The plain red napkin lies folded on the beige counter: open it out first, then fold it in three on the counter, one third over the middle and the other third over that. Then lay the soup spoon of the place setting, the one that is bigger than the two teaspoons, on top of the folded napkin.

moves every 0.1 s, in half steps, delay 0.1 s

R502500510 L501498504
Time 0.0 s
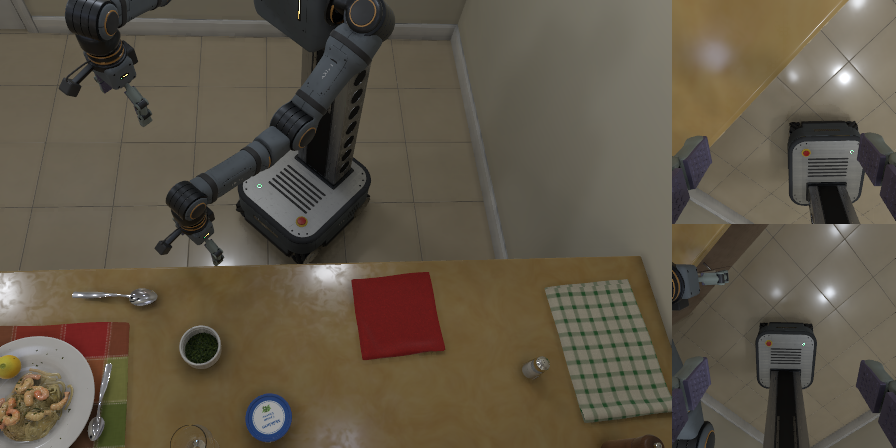C563 R414730428500600500425500566106e436701502 L444814390500600500425500566106e497769451

L504494501498498500500
L512492500498494500500
L524486495494486503500
L537482493493480503500
L551476488491472506500
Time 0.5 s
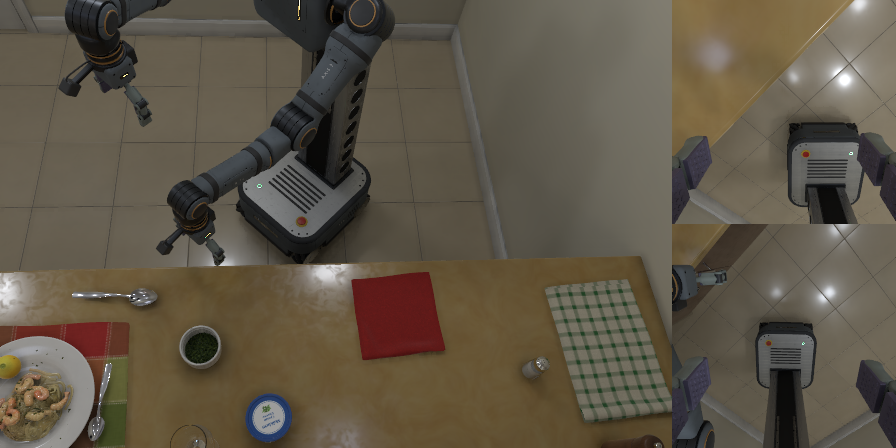C563 R414730428500600500425500566106e436701502 L445813390500600499423500564106e498770452

L560472484489466506500
L566470483489462506500
L570472484489460504500
L571474486489460506500
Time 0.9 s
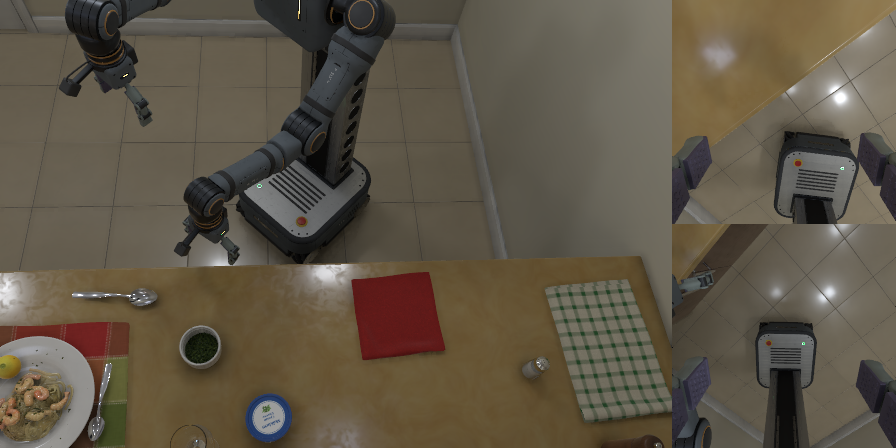C563 R414730428500600500425500566106e436701502 L453810387497600493414501551106e504776452

L573476486487460505500
L573480486489460506500
L573486488491460504500
L575490490493458505500
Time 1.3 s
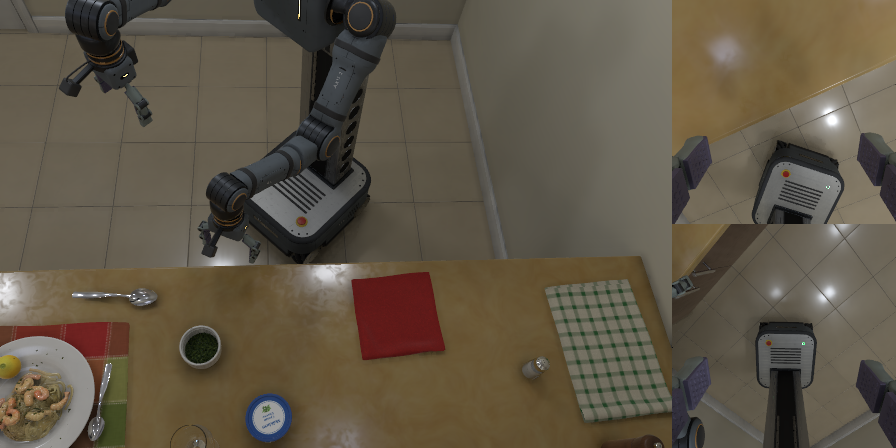C563 R414731428500600500425500566106e436701502 L464806385496599486405500532106e513781452

L576492491496458503500
L578494491499458504500
L578494491501458504500
L578494491501458504500
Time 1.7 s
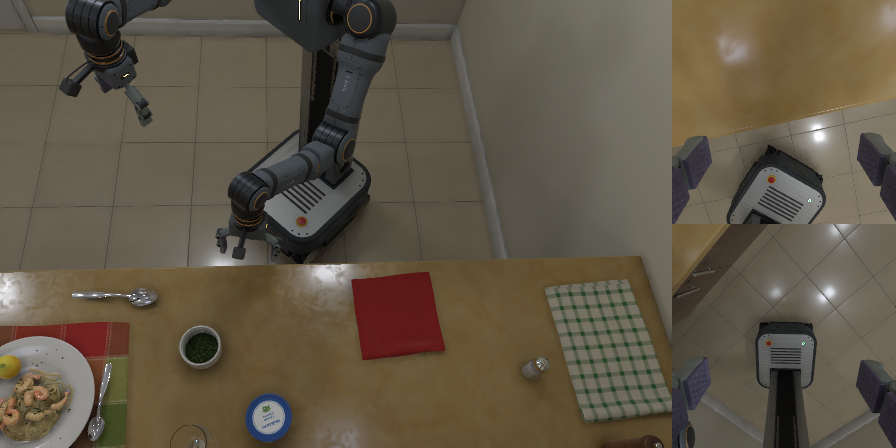C563 R414730428500600500425500566106e436701502 L475805383497598483401498511106e523783451

L578492493499458504500
L578494495498458502500
L579492497499458504500
L581494499501456504500
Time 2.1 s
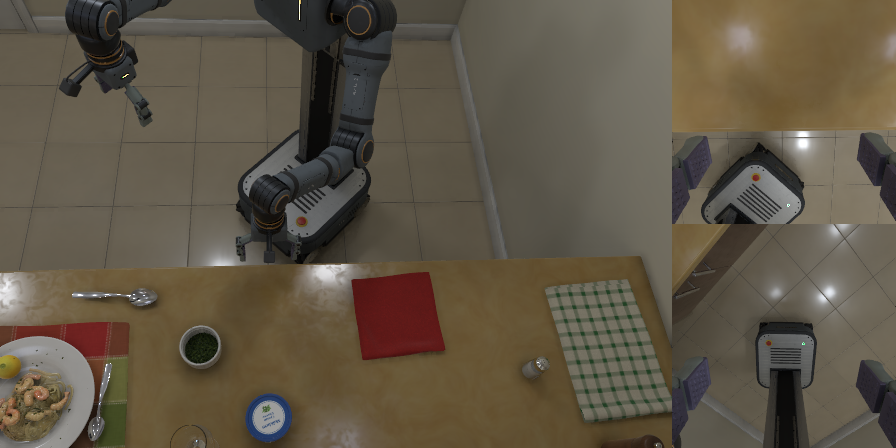C563 R414731428500600500425500566106e436701502 L487805381498598482401496488106e535783449

L581494499501456504500
L581494499501456504500
L582496501501458504500
L582496502501458504500
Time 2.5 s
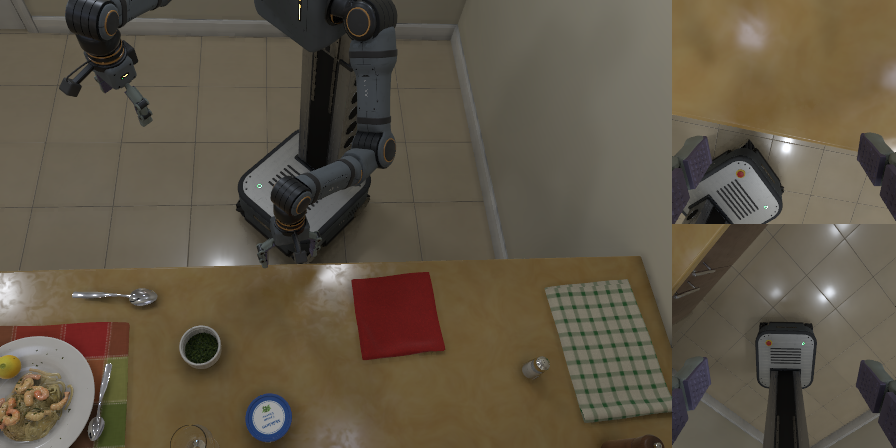C563 R414730428500600500425500566106e436701502 L499804380500598481406494466106e548781447

L582498502501458504500
L582496504501458504500
L585496506501458504500
L581494507501460504500
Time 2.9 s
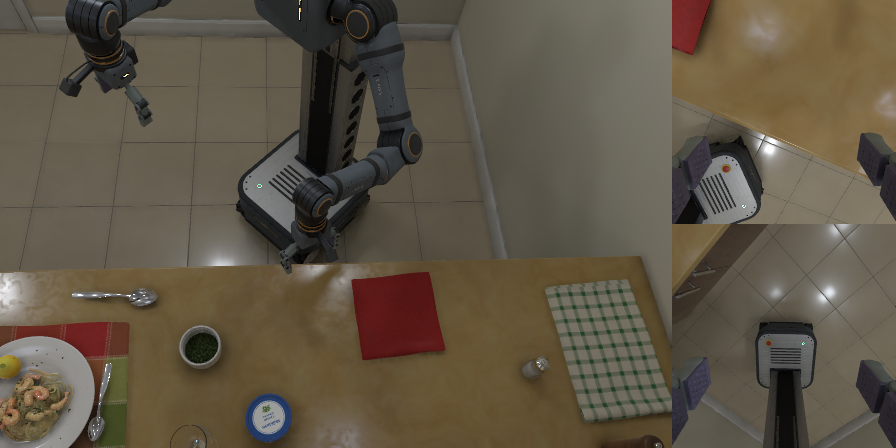C563 R414730428500600500425500566106e436701502 L511804380502598482416492446106e563775446

L574494506501464504500
L562496506501470504500
L548496507501476504500
L532496506500484502500
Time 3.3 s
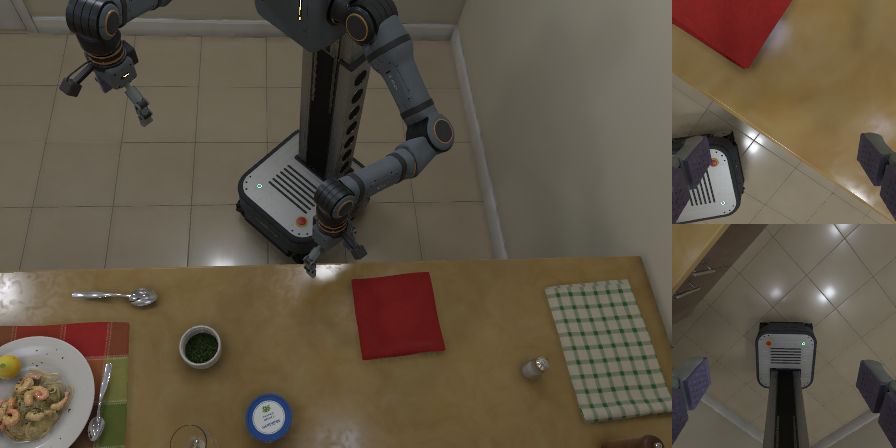C563 R414730428500600500425500566106e436701502 L522804380504598482428490431106e578762446

hold
L509496504
L505498503500498500500
L503498504
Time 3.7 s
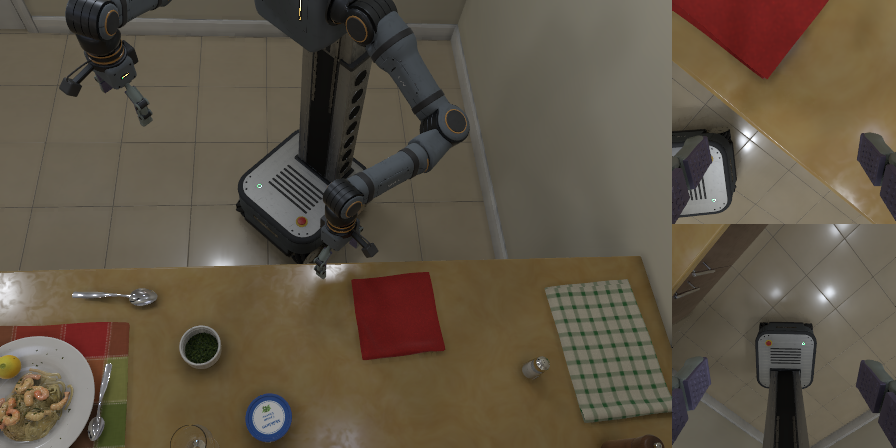C563 R414731428500600500425500566106e436701502 L526804381504598483433490426106e583755446

hold
hold
L505498503
L509500502497502496500
L518506499495504493500
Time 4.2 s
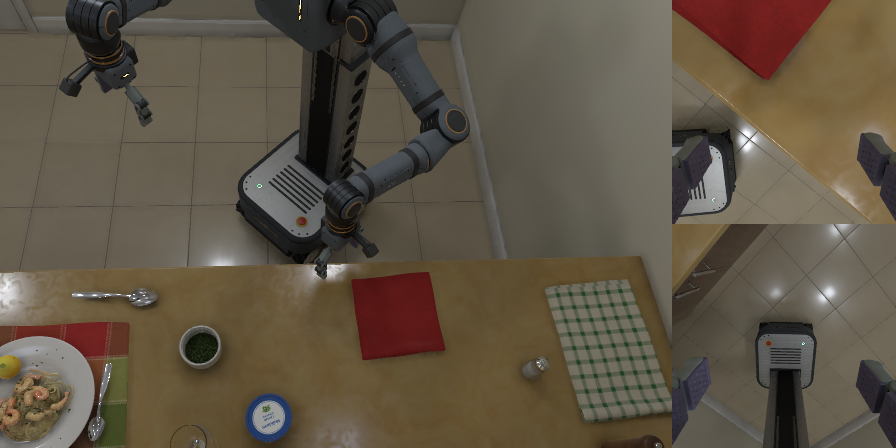C563 R414731428500600500425500566106e436701502 L526804381504598483434490426106e583755446

L528510497491508487500
L535514493488510482500
L543518492488512480500
L547520489485512476500
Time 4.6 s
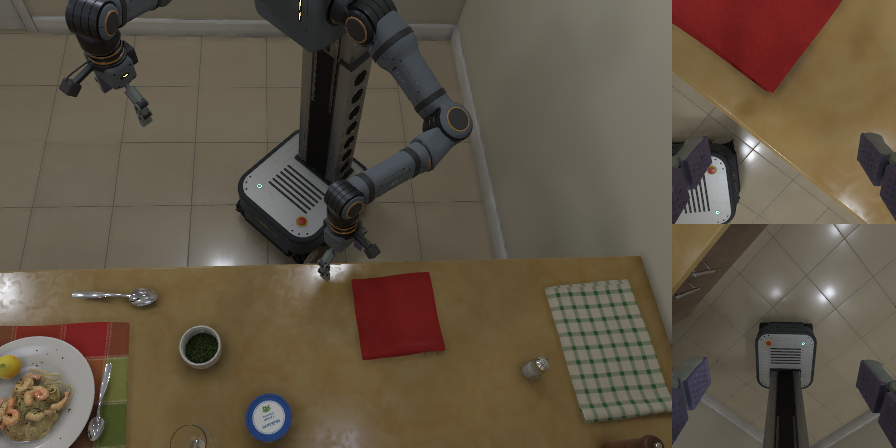C563 R414731428500600500425500566106e436701502 L529806380509597479431491428106e585754446

L549520489485512476500
L549520489483514475500
L551520488483514475500
L549520491483512477500
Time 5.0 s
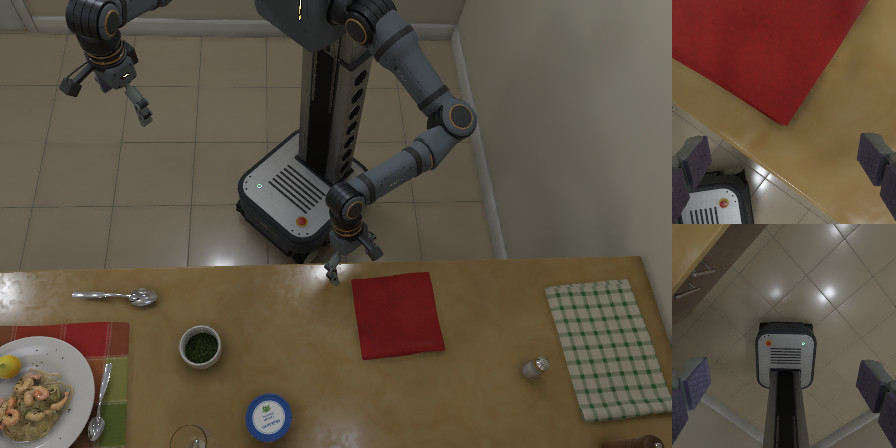C563 R414731428500600500425500566106e436701502 L536809377518594472426494433106e587752448

L545516491486512478500
L538512495488510482500
L530508496491508485500
L520504498
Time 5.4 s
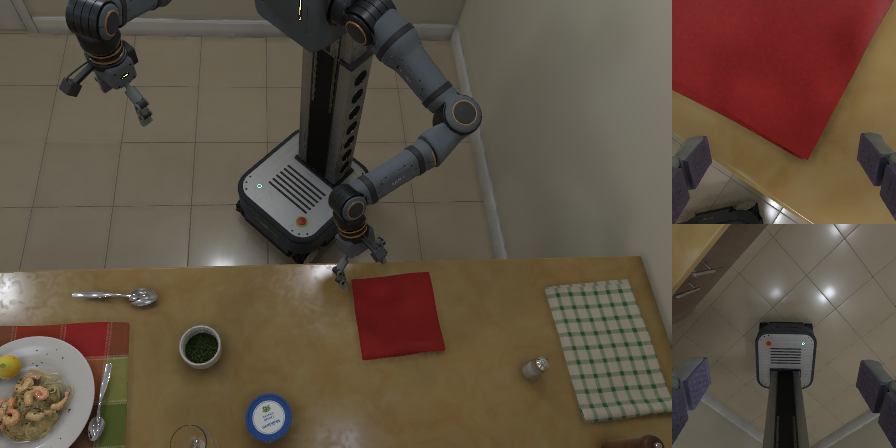C563 R414730428500600500425500566106e436701502 L543812375527589463421498438106e589749449

L513502502
hold
hold
hold
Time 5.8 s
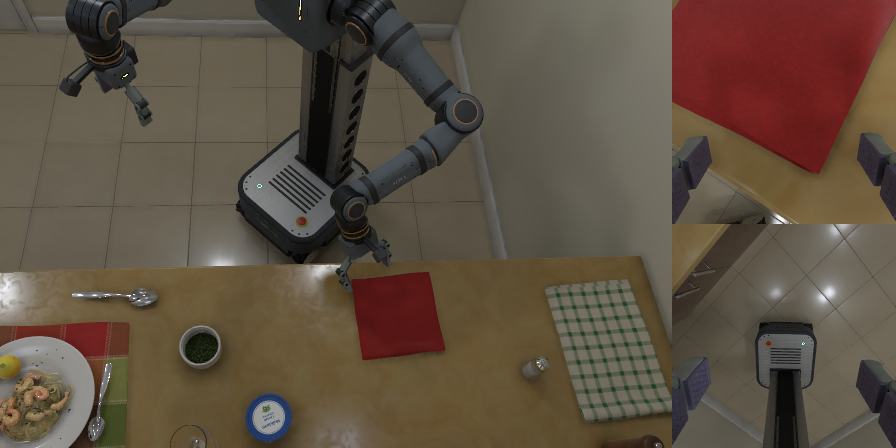C563 R414731428500600500425500566106e436701502 L545814375530587460420500440106e590749449

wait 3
L503494507
hold
hold
L502494508
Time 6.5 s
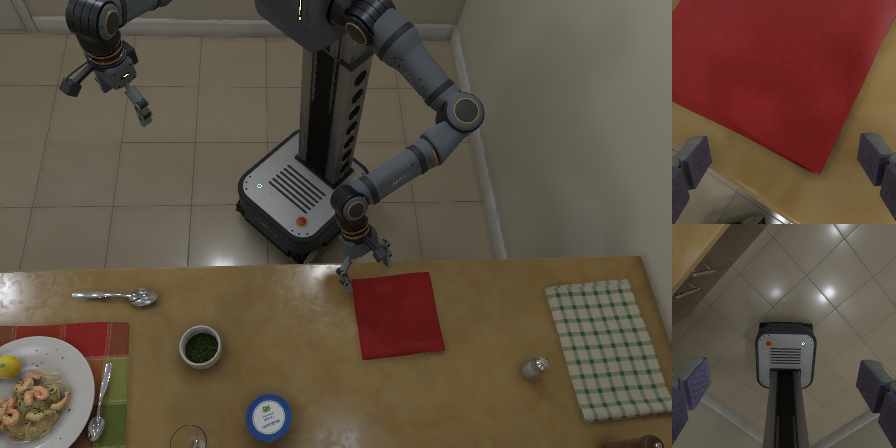C563 R414731428500600500425500566106e436701502 L546813375530587460420500440106e590747449

hold
hold
hold
L503496504500500500460
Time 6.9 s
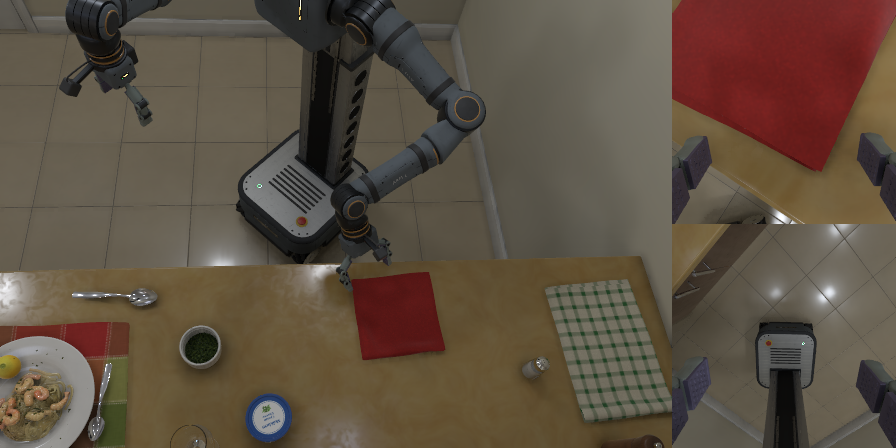C563 R414731428500600500425500566106e436701502 L545813375530587460420500440106e590746448

L507494503504502499460
L511494504508506498460
L517494503514510497460
L521496504520514498465
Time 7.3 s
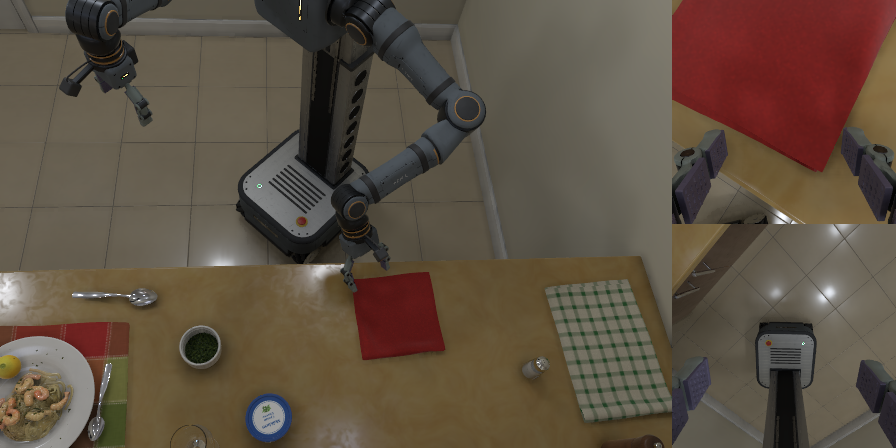C563 R414731428500600500425500566106e436701502 L546813375530587461420501441080e590745448

L523496504526518499500
L527496503533520500500
L525496503533522502500
L525496503534524506500
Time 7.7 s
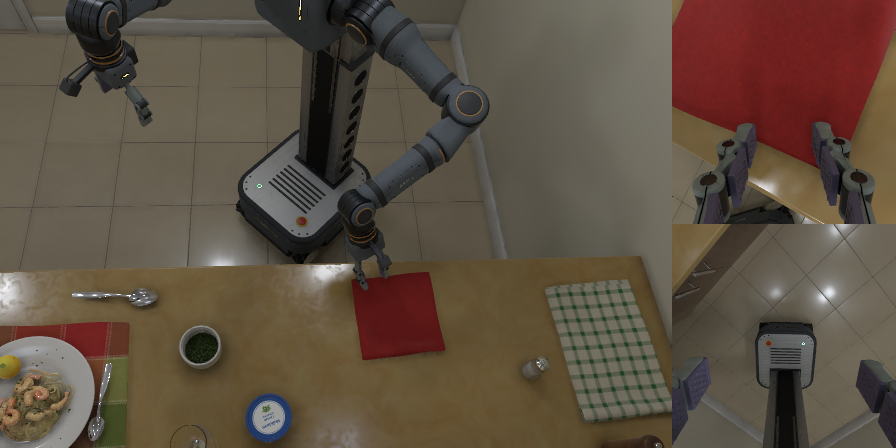C563 R414731428500600500425500566106e436701502 L549813375528591470415509448045e590739446

L523496504532526508500
L521496504531526510500
L517496503527528513500
L515498505525528515500
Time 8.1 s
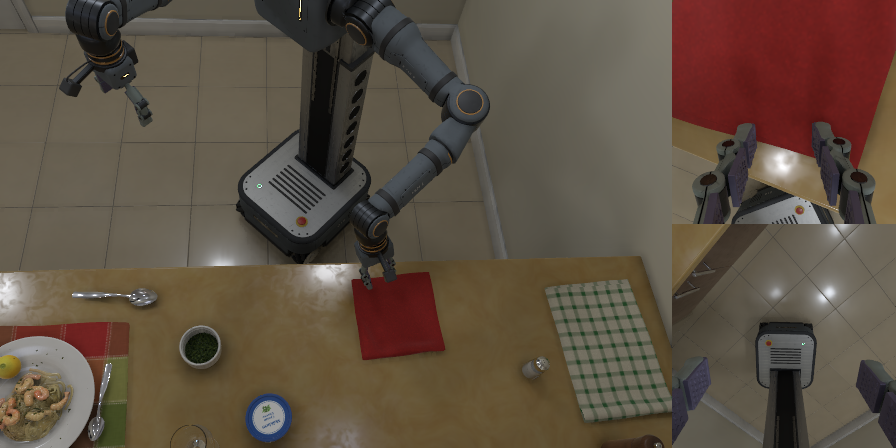C563 R414731428500600500425500566106e436701502 L552813374522596483409514462045e590738446

L513496502522528518500
L511496502520528521500
L508494500518526521500
L506496501514522520500
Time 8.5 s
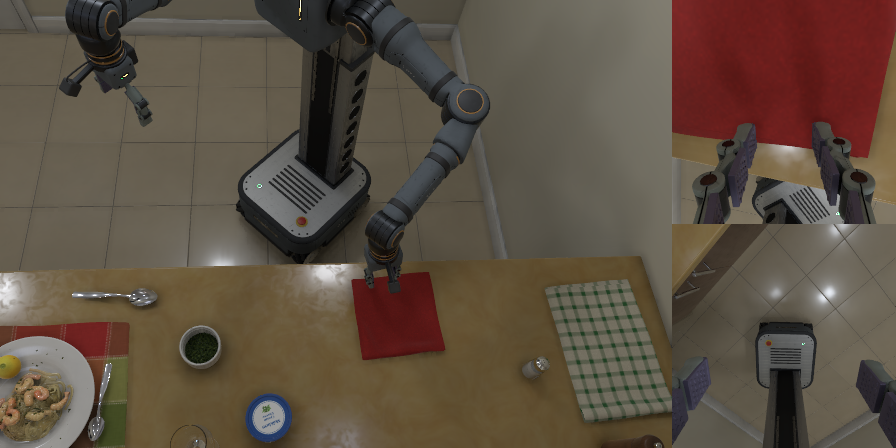C563 R414731428500600500425500566106e436701502 L554813374512599493403510477045e590737445

L504496501511518516500
L504496501507514513500
hold
hold
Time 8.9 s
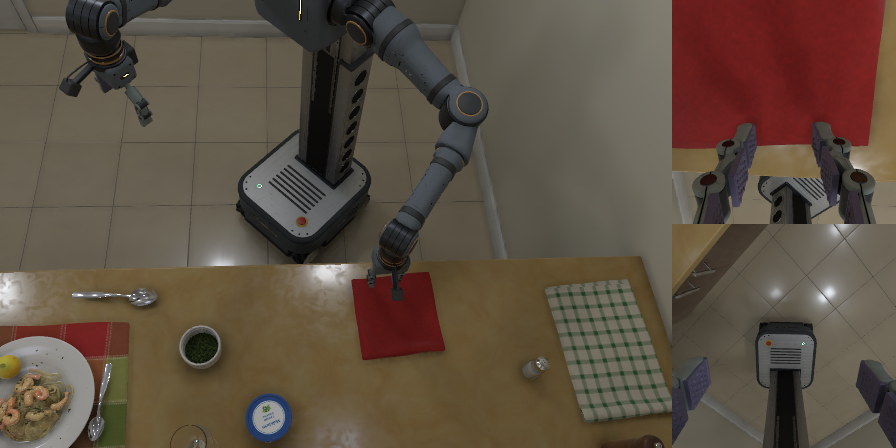C563 R414730428500600500425500566106e436701502 L555813373502600499401502488045e589740445

hold
hold
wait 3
L502496508
hold
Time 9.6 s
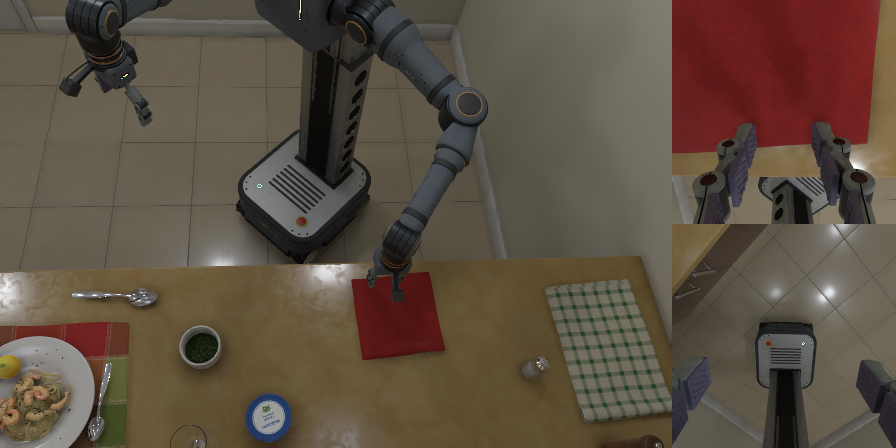C563 R414731428500600500425500566106e436701502 L555813373500600500401500490045e589740445

hold
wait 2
L502498508
L502502508
L502506508
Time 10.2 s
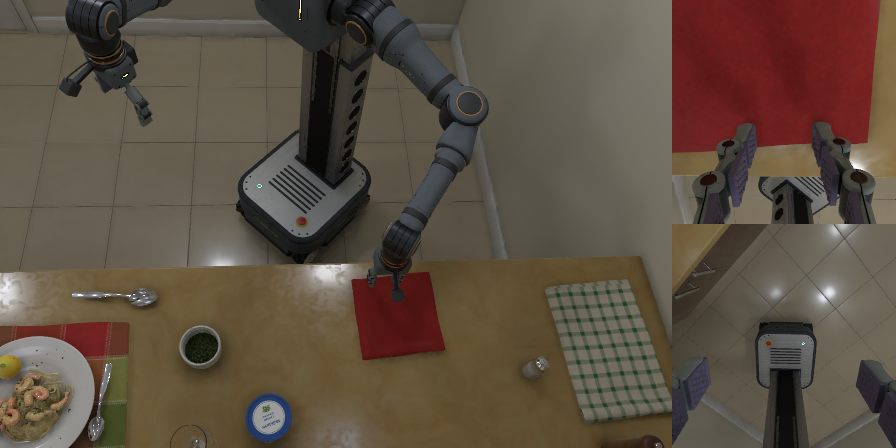C563 R414730428500600500425500566106e436701502 L555813373500600500401500490045e589739445

L501510506
L501512506
L501512506
L502512508
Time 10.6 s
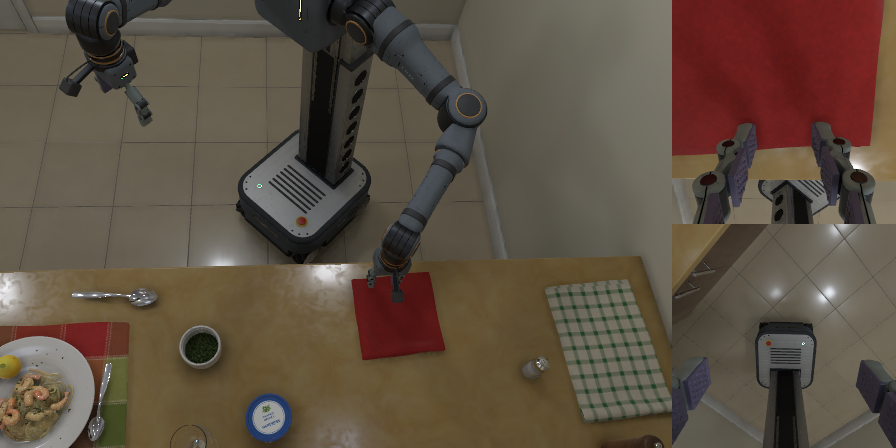C563 R414730428500600500425500566106e436701502 L555815373500600500401500490045e589742446

hold
L501504506
L501500506
hold
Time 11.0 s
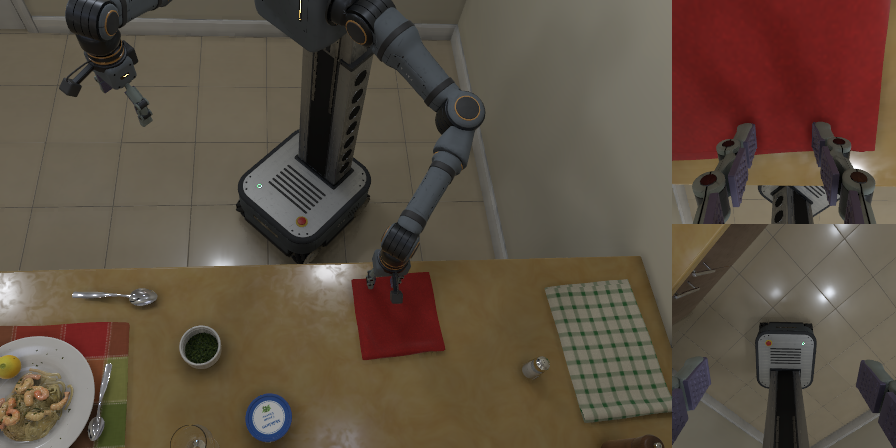C563 R414730428500600500425500566106e436701502 L555817373500600500401500490045e589744446

hold
L503498506
L501500506
hold
hold
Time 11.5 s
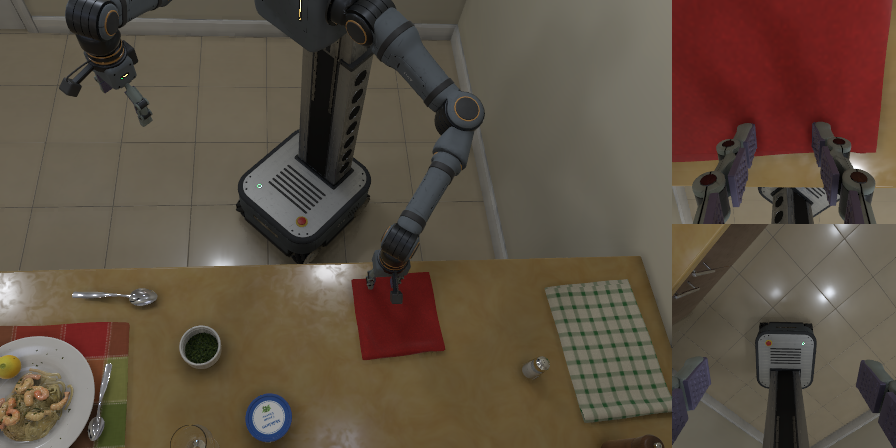C563 R414730428500600500425500566106e436701502 L555817373500600500401500490045e589745446

hold
L501498506
L501500506
hold
hold
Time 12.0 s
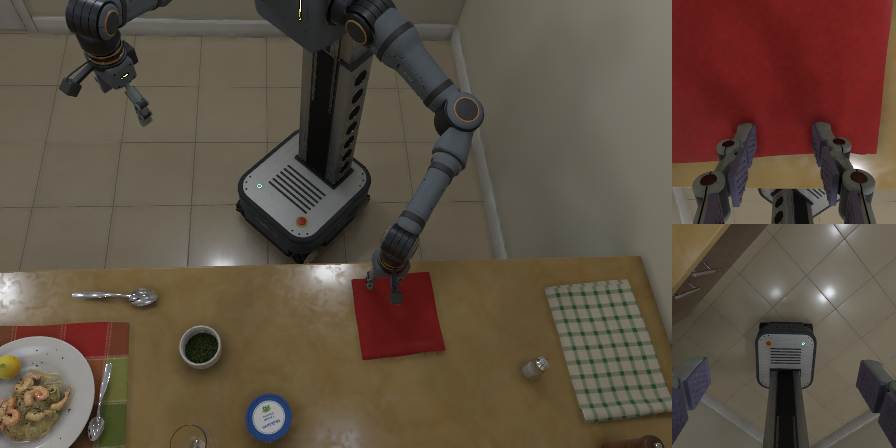C563 R414730428500600500425500566106e436701502 L555818373500600500401500490045e589745446

hold
L503498506500500500493
hold
hold
hold
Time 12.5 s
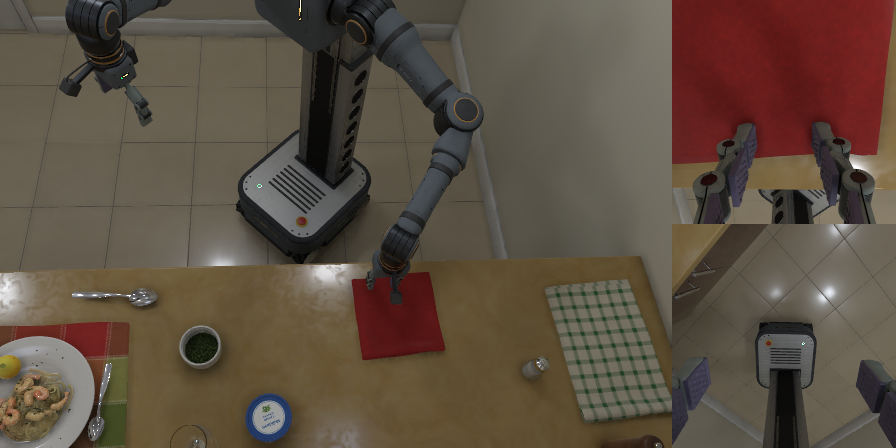C563 R414730428500600500425500566106e436701502 L555818373500600500401500490041e589746446

L501498504
hold
hold
hold
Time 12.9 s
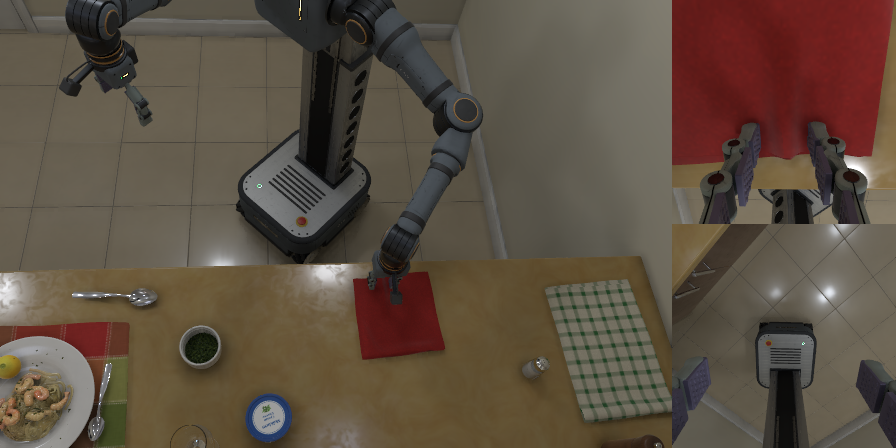C563 R414730428500600500425500566106e436701502 L555818373500600500401500490038e588746446

hold
L501498506500500500494
hold
hold
hold
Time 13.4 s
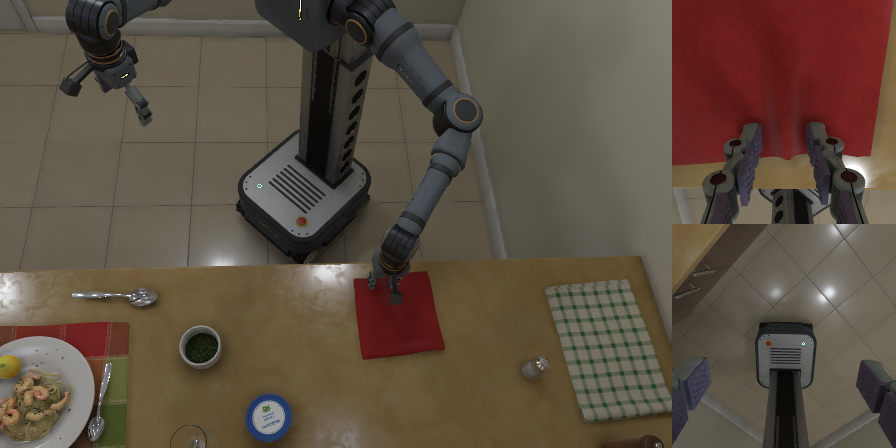C563 R414731428500600500425500566106e436701502 L555818373500600501401500490032e588747446

hold
hold
L501498504498500500494
hold
hold
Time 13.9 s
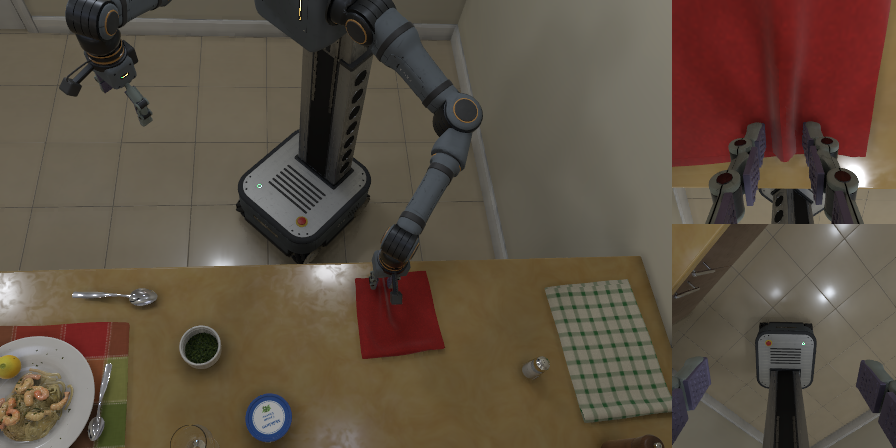C563 R414731428500600500425500566106e436701502 L555818373500600501401500490025e588746446

hold
hold
L501498506500500500510
hold
hold
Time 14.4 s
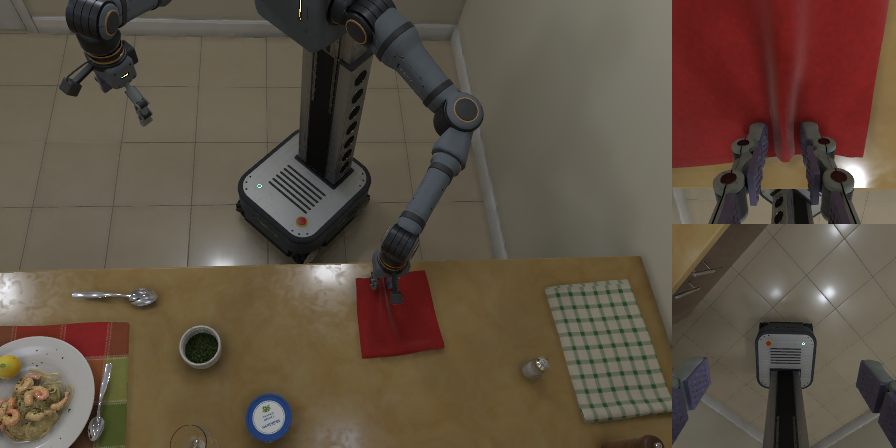C563 R414730428500600500425500566106e436701502 L555818373500600500401500490026e589746446

hold
hold
hold
L503498504500500500509
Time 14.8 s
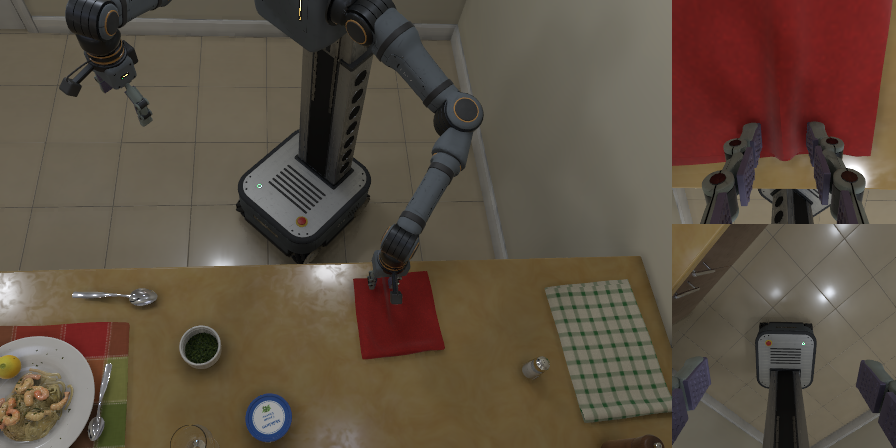C563 R414731428500600500425500566106e436701502 L555818373500600500401500490036e589746446

hold
hold
hold
hold
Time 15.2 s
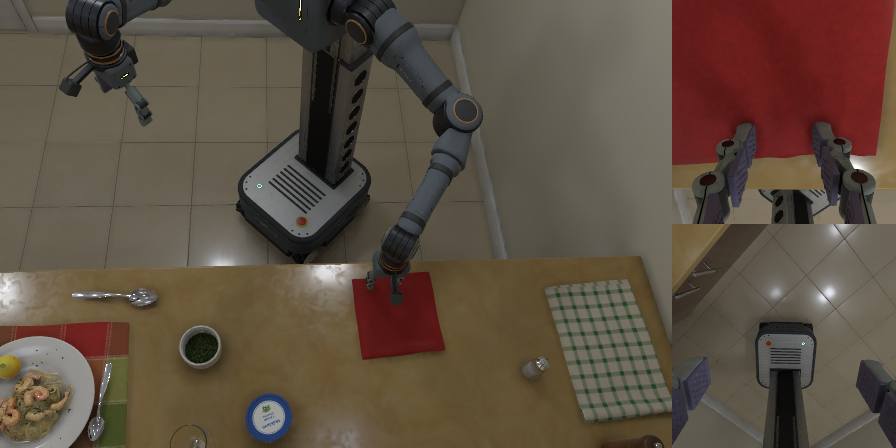C563 R414730428500600500425500566106e436701502 L555818373500600501401500490045e588747446

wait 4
L501498504
hold
hold
hold
L501496504
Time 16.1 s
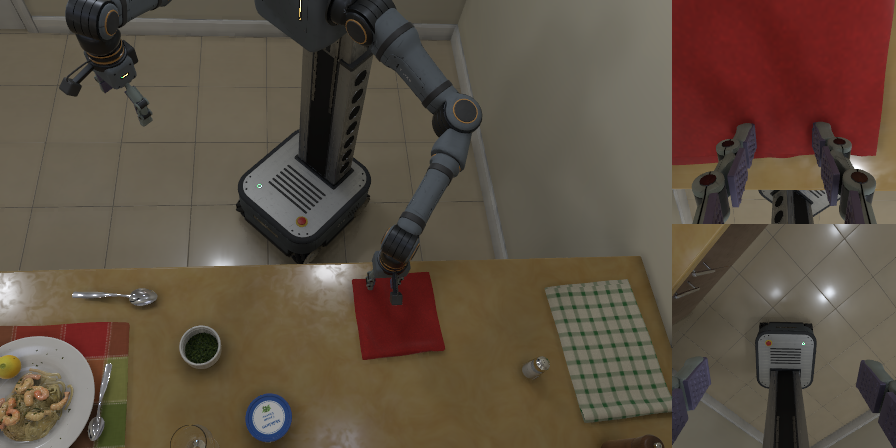C563 R414730428500600500425500566106e436701502 L555818373500600500401500490045e588747446

L501494504
L501492504
hold
L501494506
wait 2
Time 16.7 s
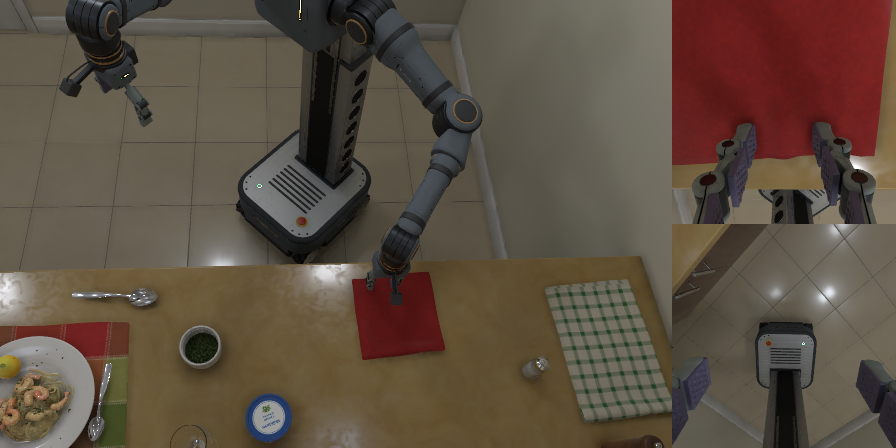C563 R414731428500600500425500566106e436701502 L555818373500600500401500490045e588747446

hold
L501496506498500500495
hold
hold
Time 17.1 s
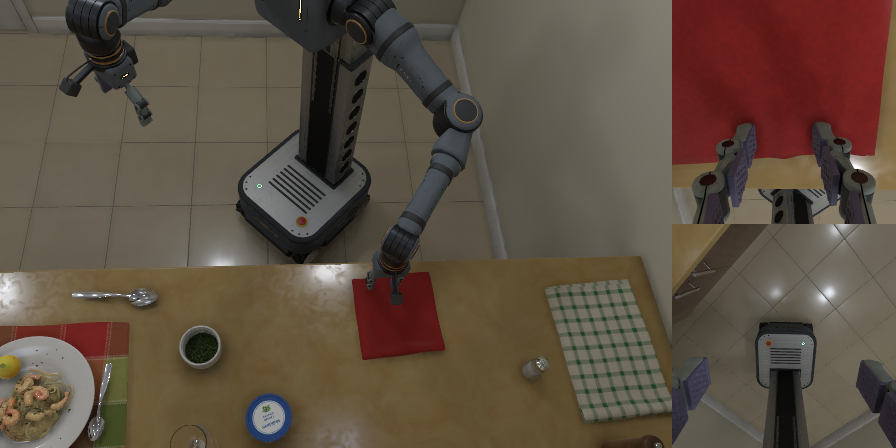C563 R414730428500600500425500566106e436701502 L555818373500600500401500490045e588746446

L501496506500500500500
hold
hold
hold
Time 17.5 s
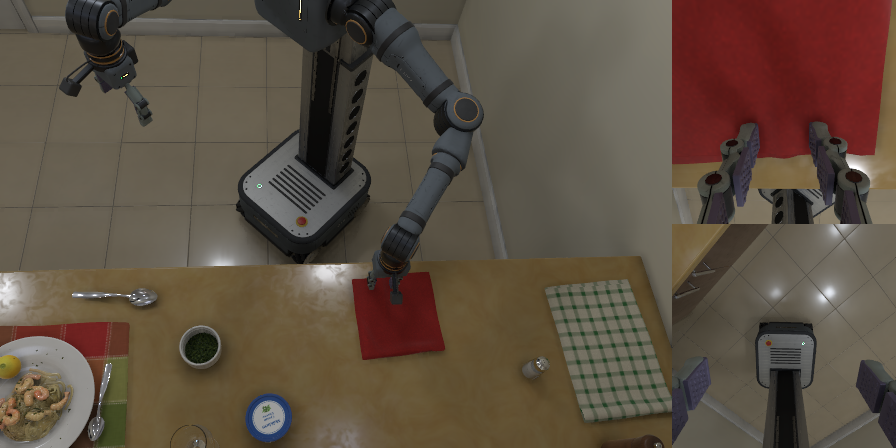C563 R414730428500600500425500566106e436701502 L555818373500600500401500490040e589746446

hold
L501496506500500500495
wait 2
L501496504500500500505
hold
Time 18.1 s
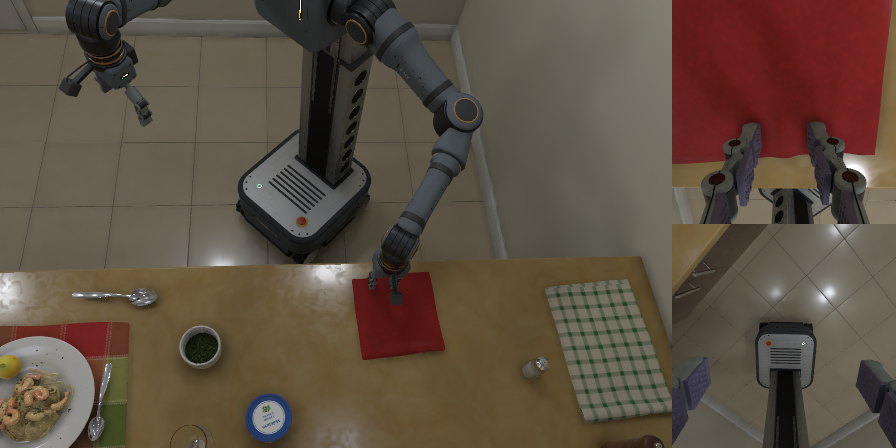C563 R414730428500600500425500566106e436701502 L555818373500600500401500490034e588746446

hold
L501496506
hold
hold
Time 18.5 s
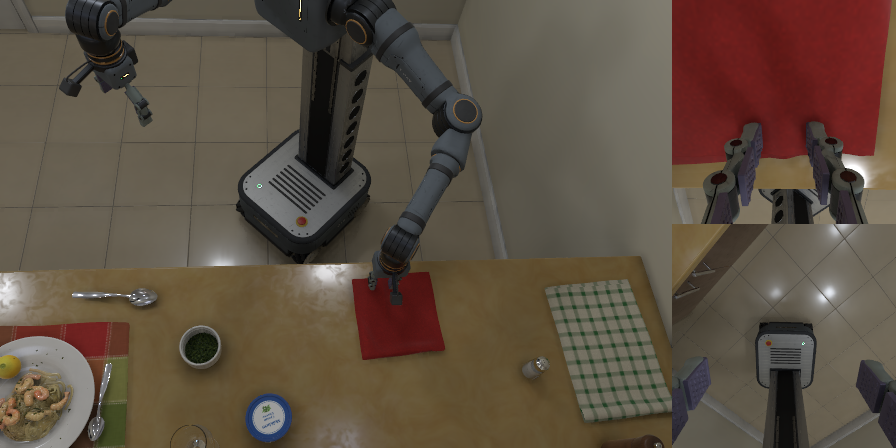C563 R414731428500600500425500566106e436701502 L555818373500600501401500490035e588747446

hold
hold
L501498506
hold
hold
L501498506
L501498506498500500494
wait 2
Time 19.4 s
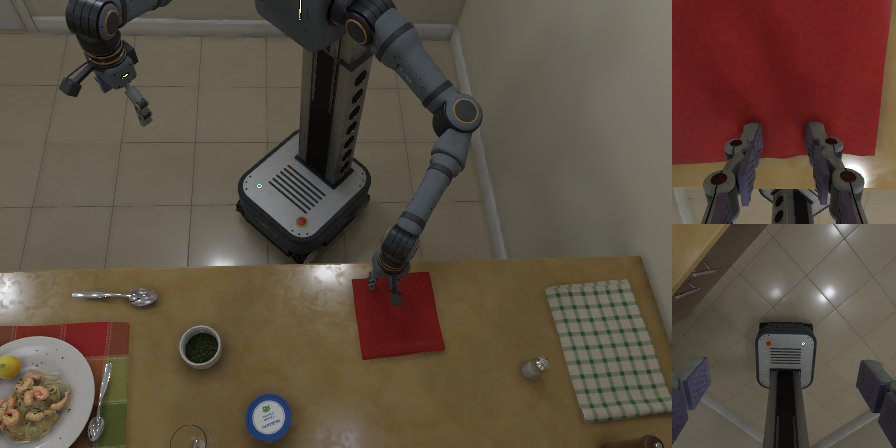C563 R414730428500600500425500566106e436701502 L555818373500600500401500490035e588747446

hold
hold
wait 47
L501498504
L501500504
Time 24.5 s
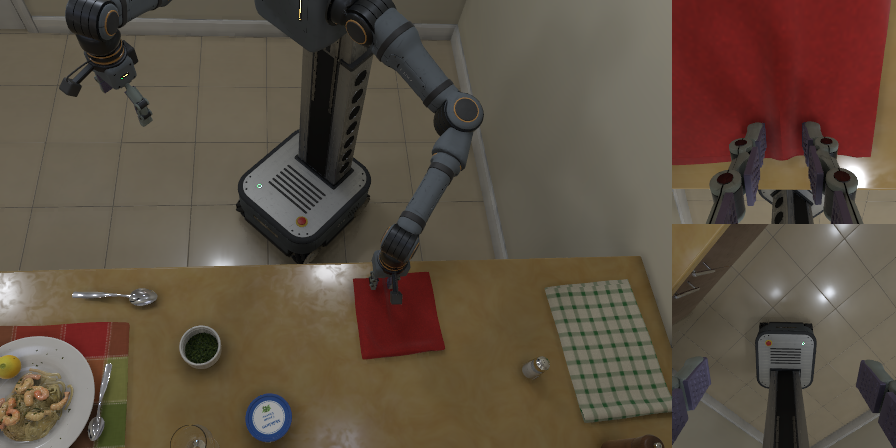C563 R414730428500600500425500566106e436701502 L555818373500600500401500490029e589746446

hold
L501500506
hold
hold
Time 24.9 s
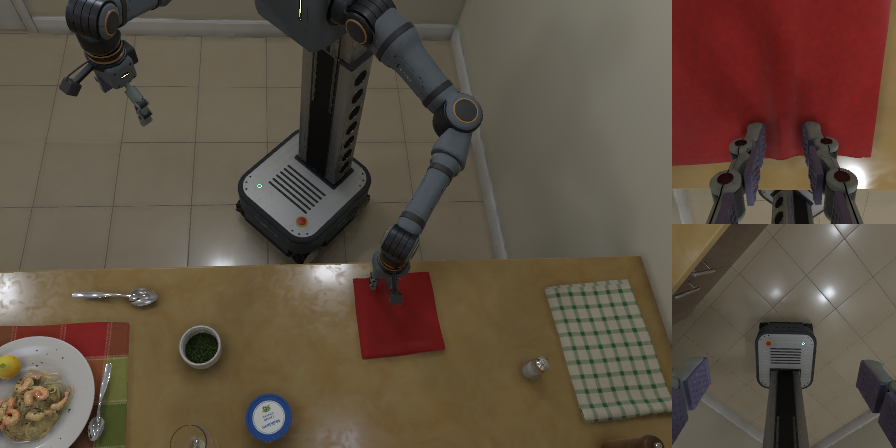C563 R414730428500600500425500566106e436701502 L555818373500600500401500490029e588747446

hold
L501500504500500500508
hold
hold
hold
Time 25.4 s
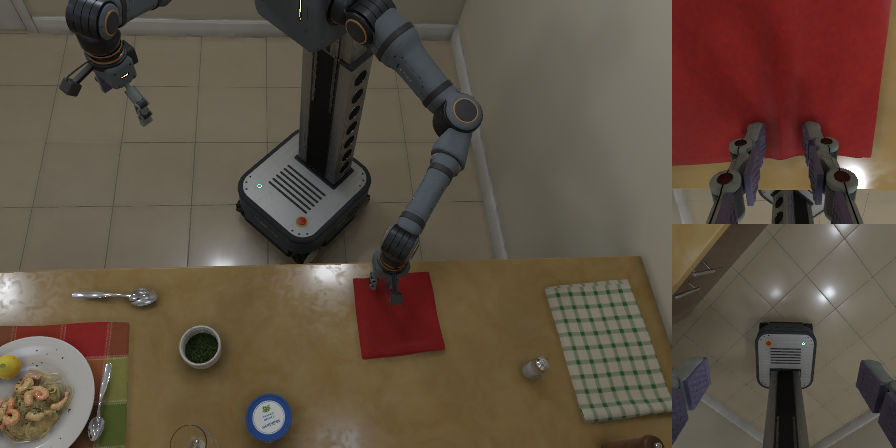C563 R414731428500600500425500566106e436701502 L554818373500600500400500490032e588747446

hold
hold
L503500506500500500509
hold
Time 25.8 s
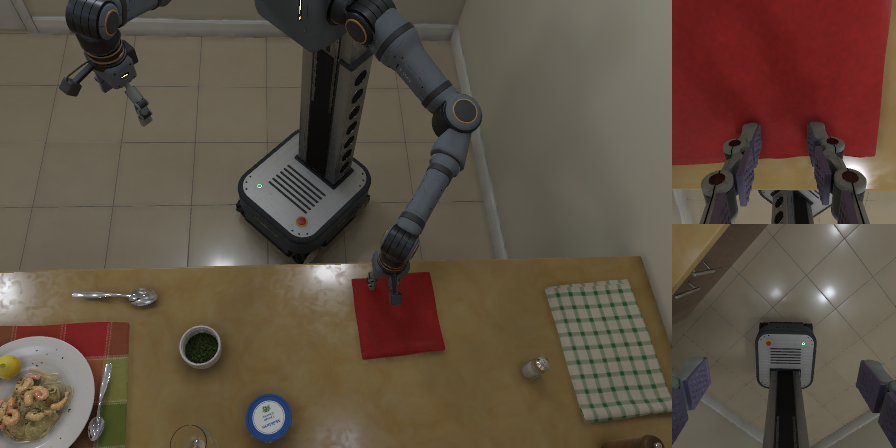C563 R414731428500600500425500566106e436701502 L554818373500600500400500490037e588747446

L501500506
L501500506
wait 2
R502498508
R502494508
R502488508e500488500 L501502506e493512503
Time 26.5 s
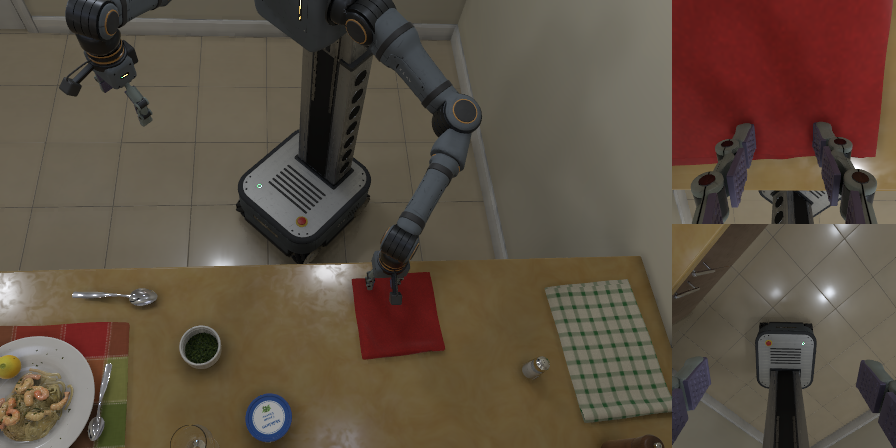C563 R414730428500600500425500566106e436701502 L554818373500600500400500490046e588747446

R501480506e500480500 Le489512504
R501472506e500470500 Le485512507
R501466506e500466498 Le483512507
R502458508e500460500 Le481508508
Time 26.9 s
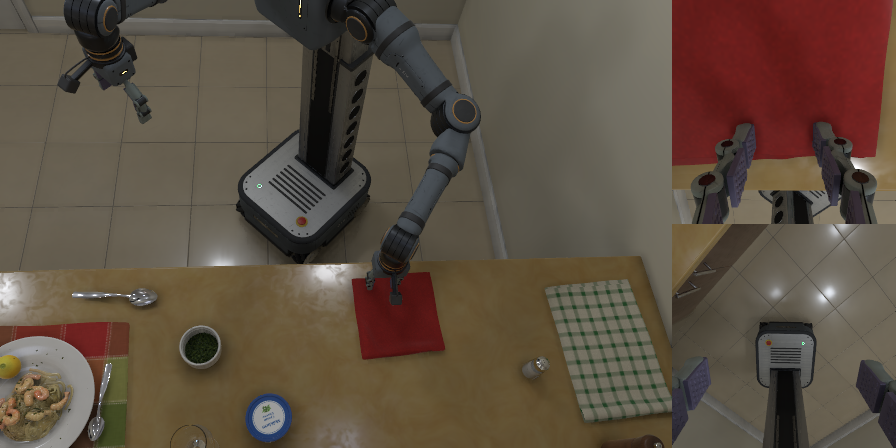C563 R414728428500600500425500566106e436698502 L555818373500600500401500490046e587748447

R502452508e500454500 Le477506508
R502446508e500448500 Le473502507
R502442508e500444500 Le471500508
R502440508e500442500 Le469496508
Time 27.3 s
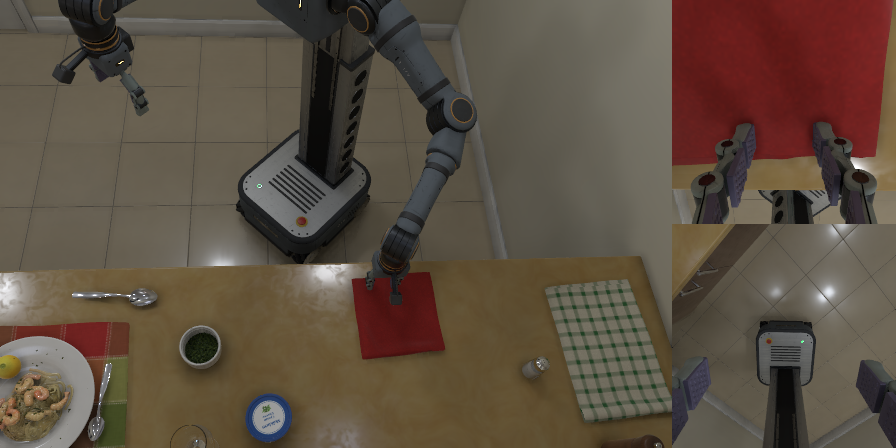C563 R414721428500600500425500566106e436692502 L555818373500600500401500490046e585747448

R502438508e500442500 L501502504e467492508
R502438508e500440500 Le465490507
R502440508e500442500 Le465486507
R502442508e500444500 Le464484505
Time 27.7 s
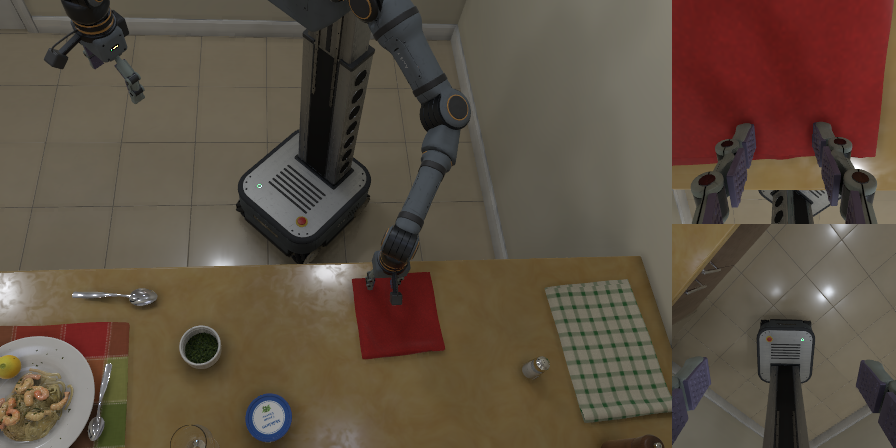C563 R414712428500600500425500566106e436683502 L555818373499600501401499490046e581745449

R502446508e500448500 Le466484504
R502450508e500452500 Le468484502
R502458508e500458500 Le470484502
R502464508e500464500 L501500504e474486501
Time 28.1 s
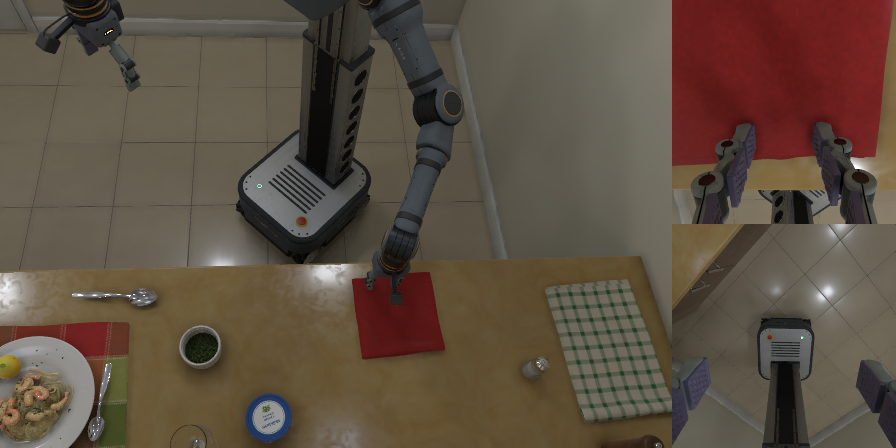C563 R414704428500600500425500566106e436674502 L555818373499600500401499490046e576742450

R502472508
R502478508e500482500 Le484492501
hold
hold
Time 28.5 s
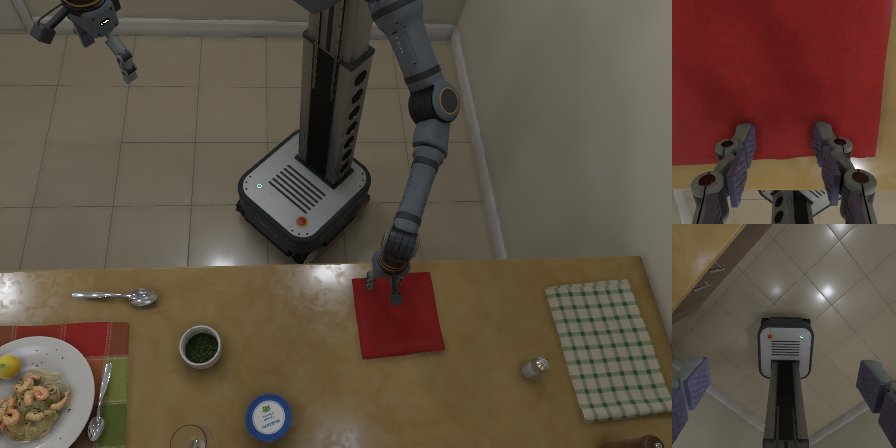C563 R414699428500600500425500566106e436669502 L555818373499600500401500490046e574740450

hold
hold
L505500505
L510500508
L514500510500502498500
